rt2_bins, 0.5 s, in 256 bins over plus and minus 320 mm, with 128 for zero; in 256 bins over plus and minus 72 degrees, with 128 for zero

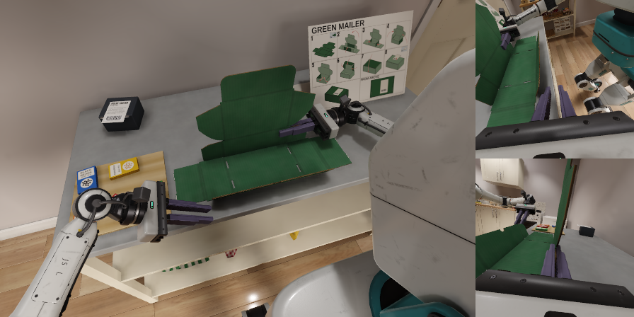R 589 -87 64, 3 100 -7, 100 -3 0, 2. L 380 213 56, -2 -79 -62, -100 7 -6, 20. Base. Camera 98 195 624, 60 -16 -78, -29 -96 -3

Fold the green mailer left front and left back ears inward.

0 128 128 128 128 128 128 255 128 128 128 128 128 128 255 128 128 128
